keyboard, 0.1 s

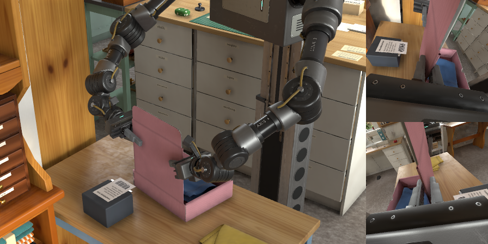R -134 909 1561, 68 25 -69, -71 1 -70, 14. L -25 912 1434, -55 37 75, 80 -1 60, 9. Base. Camera 1109, 0 47 88, 100 0 0

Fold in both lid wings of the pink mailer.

R> x13 L> x9
